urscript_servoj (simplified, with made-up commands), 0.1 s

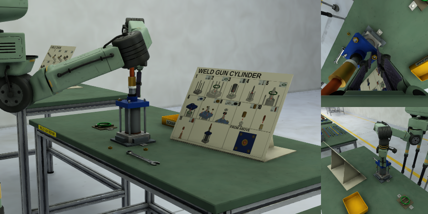R joints 35 109 -79 93 -68 107 -69, 695 103 176, -10 -11 -99, 75 65 -14, 13. Torso joints 569. Base. Camera -196 -1355 408, 56 81 -17, 82 -57 0
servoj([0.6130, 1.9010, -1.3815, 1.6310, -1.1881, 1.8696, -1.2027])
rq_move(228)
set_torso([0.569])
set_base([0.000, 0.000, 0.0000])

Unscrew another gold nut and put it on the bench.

servoj([0.6177, 1.8849, -1.3704, 1.6367, -1.1991, 1.8823, -1.7372])
rq_move(234)
set_torso([0.571])
set_base([0.000, 0.000, -0.0002])
